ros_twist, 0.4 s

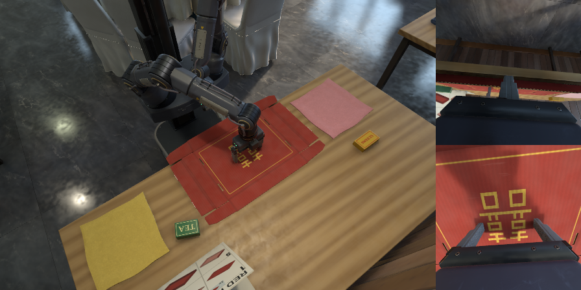R 598 -7 798, 0 0 -100, 1 100 0, 110. L 412 5 808, 69 0 -72, 0 100 0, 0. Base. Camera 1035 -358 1706, -49 25 -83, 56 83 -8

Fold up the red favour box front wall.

right_twist: {linear: {x: 0.000, y: 0.000, z: 0.000}, angular: {x: 0.00, y: -0.01, z: 0.00}}
right_gripper: {position: 0.110}
left_twist: {linear: {x: -0.016, y: 0.002, z: -0.006}, angular: {x: 0.00, y: 0.00, z: 0.00}}
left_gripper: {position: 0.003}
cmd_vel: {linear: {x: 0.000, y: 0.000}, angular: {z: 0.000}}
